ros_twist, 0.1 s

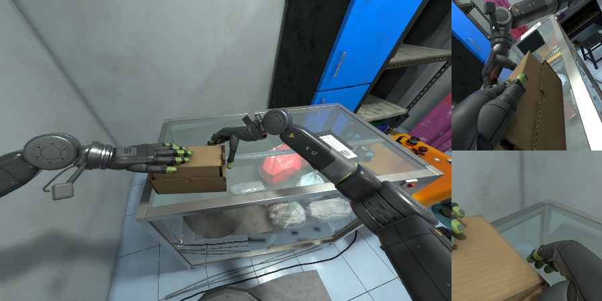R 546 98 53, -39 46 -80, 70 71 7, 96, tips 15 -13 123, 21 105 124, 4 106 126, -13 107 122, -28 104 102. L 421 245 70, 14 -24 -96, -49 82 -28, 29, tips 55 -104 75, 26 -142 99, 4 -154 101, -18 -145 98, -40 -123 85. Base. Head 8 32. Camera 184 14 426, 71 12 -69, 14 -99 -3

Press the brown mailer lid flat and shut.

right_twist: {linear: {x: 0.000, y: 0.000, z: 0.000}, angular: {x: 0.00, y: 0.00, z: 0.00}}
right_gripper: {position: 0.096}
right_thumb: {thumb_x: 0.000, thumb_y: 0.000, thumb_z: 0.000}
right_index: {index_x: 0.000, index_y: 0.000, index_z: 0.000}
right_middle: {middle_x: 0.000, middle_y: 0.000, middle_z: 0.000}
right_ring: {ring_x: 0.000, ring_y: 0.000, ring_z: 0.000}
right_little: {little_x: 0.000, little_y: 0.000, little_z: 0.000}
left_twist: {linear: {x: -0.009, y: -0.001, z: -0.030}, angular: {x: 0.00, y: 0.00, z: 0.00}}
left_gripper: {position: 0.029}
left_thumb: {thumb_x: 0.000, thumb_y: 0.000, thumb_z: 0.000}
left_index: {index_x: 0.000, index_y: 0.000, index_z: 0.000}
left_middle: {middle_x: 0.000, middle_y: 0.000, middle_z: 0.000}
left_ring: {ring_x: 0.000, ring_y: 0.000, ring_z: 0.000}
left_little: {little_x: 0.000, little_y: 0.000, little_z: 0.000}
cmd_vel: {linear: {x: 0.000, y: 0.000}, angular: {z: 0.00}}
head: {pan: 0.00, tilt: 0.00}
